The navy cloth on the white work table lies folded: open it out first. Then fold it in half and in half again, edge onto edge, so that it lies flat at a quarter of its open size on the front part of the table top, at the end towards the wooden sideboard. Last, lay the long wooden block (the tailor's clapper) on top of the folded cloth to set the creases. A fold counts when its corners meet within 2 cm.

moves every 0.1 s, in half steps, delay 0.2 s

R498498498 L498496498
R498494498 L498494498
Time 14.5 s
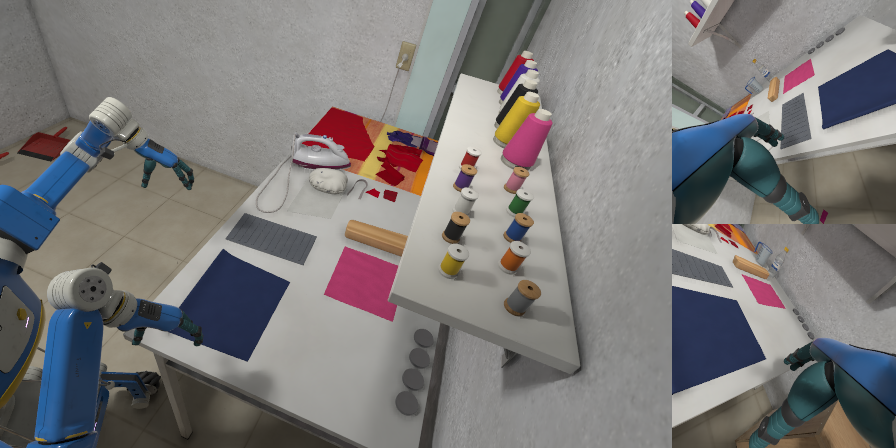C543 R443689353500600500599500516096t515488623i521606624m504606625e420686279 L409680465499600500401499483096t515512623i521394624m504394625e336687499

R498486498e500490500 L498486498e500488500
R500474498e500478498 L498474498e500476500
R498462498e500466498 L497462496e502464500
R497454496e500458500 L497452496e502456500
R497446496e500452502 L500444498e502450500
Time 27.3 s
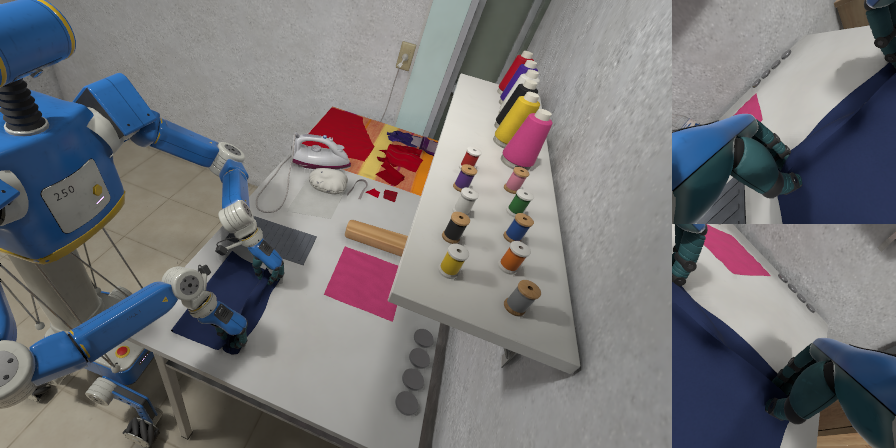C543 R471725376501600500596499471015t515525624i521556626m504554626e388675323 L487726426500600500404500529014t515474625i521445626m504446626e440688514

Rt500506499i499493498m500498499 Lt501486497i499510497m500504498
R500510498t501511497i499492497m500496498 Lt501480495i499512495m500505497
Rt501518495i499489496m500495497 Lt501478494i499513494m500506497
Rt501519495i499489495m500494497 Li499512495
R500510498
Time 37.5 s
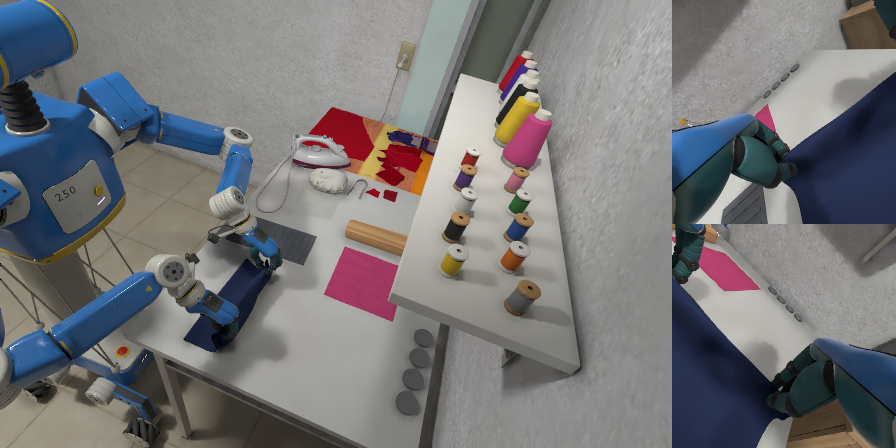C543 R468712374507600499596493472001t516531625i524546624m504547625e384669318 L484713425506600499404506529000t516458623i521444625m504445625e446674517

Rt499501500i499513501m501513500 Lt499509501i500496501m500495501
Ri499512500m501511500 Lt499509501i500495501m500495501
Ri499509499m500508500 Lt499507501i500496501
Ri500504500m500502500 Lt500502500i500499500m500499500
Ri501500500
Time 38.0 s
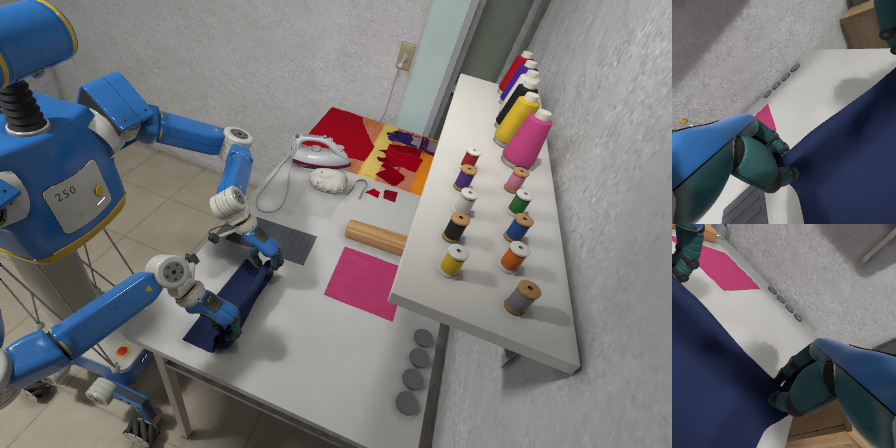C543 R468712373507600498596493472011t515533625i521559626m504560625e384668318 L485713426506600499404506528011t515466624i521440625m504440625e446674517

Ri500498501m500498500 Lt500499500
Ri500498500
hold
R498498500
hold
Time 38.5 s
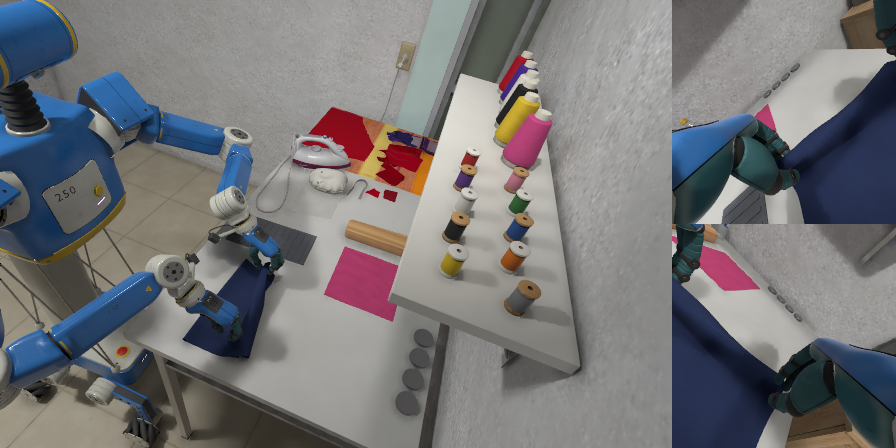C543 R468712373507600498596493472013t515533625i521561626m504561625e384668318 L485713426506600499404506528014t515468624i521439625m504439625e446674517

hold
R522510498501500504500t500498500i500502500m500502500 Lt500498500i500502500m500502500
R544522498501502508500t500486500i500514500m500514500 Lt500496500i500505500m500505500
R549526499504502509500t500485500i500515500m500515500 Lt500496500
R541526500501500508500 Lt500496500i500505500m500505500
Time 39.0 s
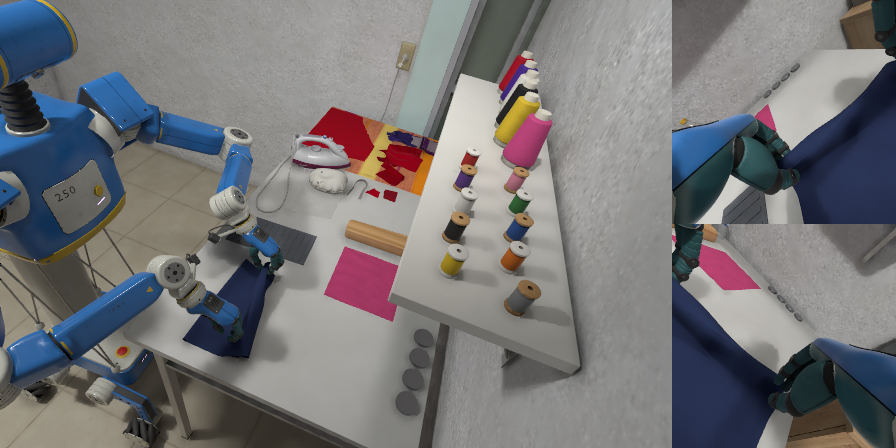C543 R468712373507600498596493472013t515533625i521561625m504561625e385669319 L485713425506600499404506528014t515468624i521439625m504439625e446674517

R524526500 Lt500496500i500505500m500505500
R510528498500500500500 Lt500495500i500506500m500505500
R502532498 Lt500495500i500506500m500505500
R500532498 Lt500495500i500506499m500506500
R500520498 Lt500493499i500507498m500506499
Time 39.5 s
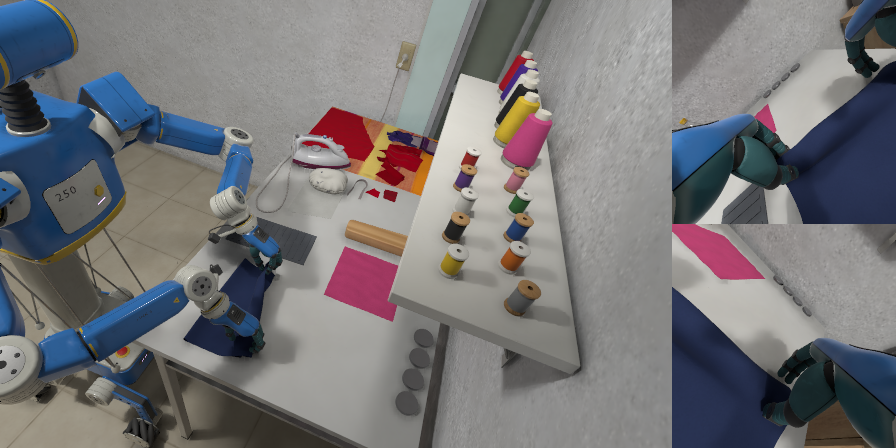C543 R478721372500600500596500471043t515518625i521576625m504576625e391672324 L485713425506600499404506528001t515462625i521446626m504447626e446674517

Li499506498m500502499
Lt501486495i499509496m501504497
Lt501480493i498513495m501506496
Lt502478492i498514494m501508496
hold
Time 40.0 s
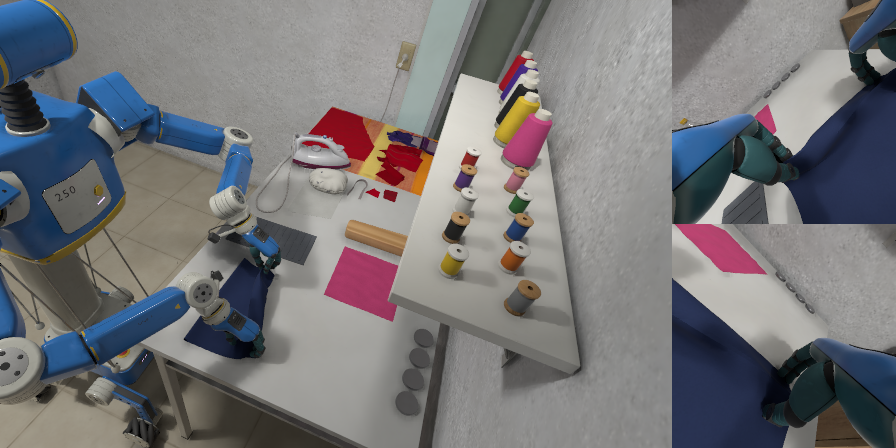C543 R479725372500600500596500471044t515517625i521576625m504576625e390674325 L485713426506600499404507528000t515463626i522449626m504449626e446674517

L500498500
Rt501500499
hold
hold
hold
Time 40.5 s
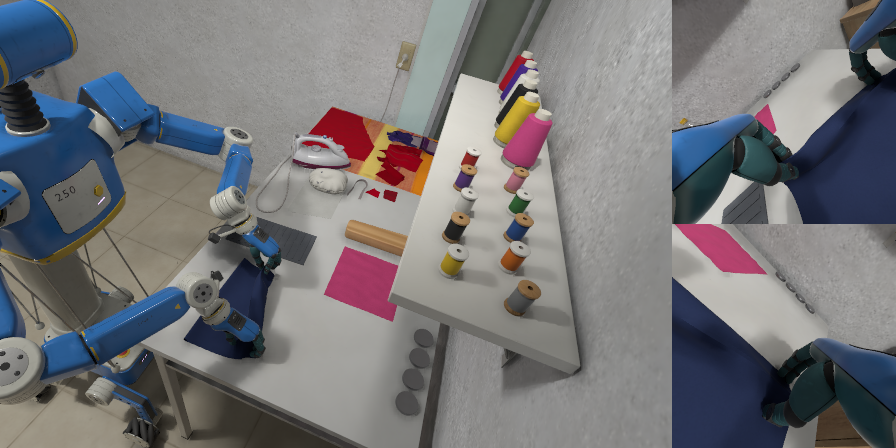C543 R479725372500600500596500471044t515517624i521576625m504576625e390674325 L485713426506600499404506528000t515462626i522449626m504449626e446674517

hold
Rt500501501i500498500m500498500
R498500500t500504501i500495500m500495500
R498502500
R498504500t500505500i500495500m500495500
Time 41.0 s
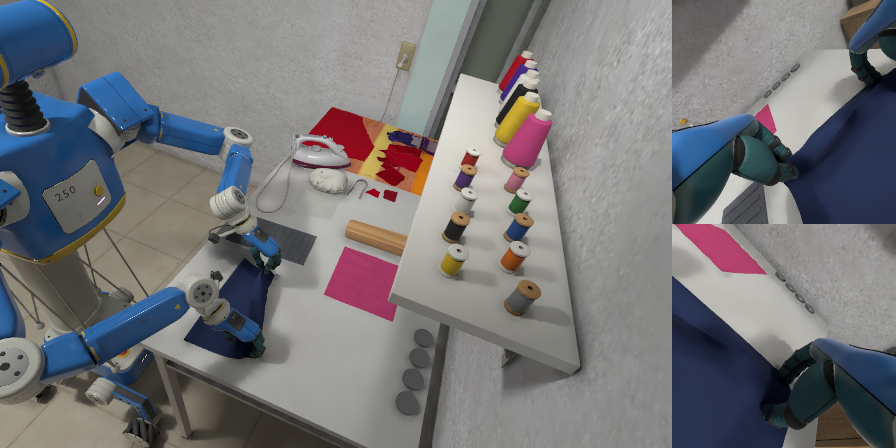C543 R479725372500600500596500471043t516517624i521576625m504576625e390674325 L485713425506600499404506528000t515462626i522448626m504449626e446674517

Rt500505500i500495500m500495500
Rt500505500i500495500m500495500
R500506500t500505500i500495500m500495500
Rt500506500i500495500m500495500
Rt500506500i500495500m500495500
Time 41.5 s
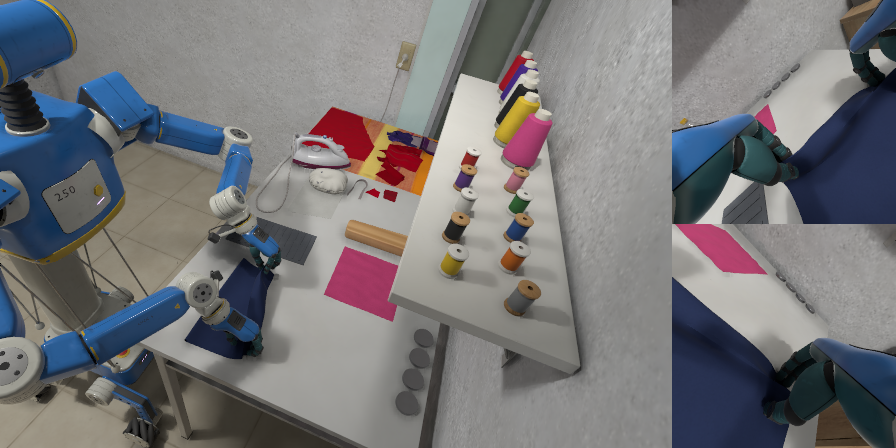C543 R478725372500600500596500471032t515521625i521568625m504568625e390674325 L485713426506600499404507528000t515462626i522448626m504449626e446674517

R500506498t500507500i500495500m500495500
Rt500507500i500494500m500495500
Rt501507500i500494500m500495500
Rt501508500i500494500m500495500
R500506498t501508500i500493500m500495500
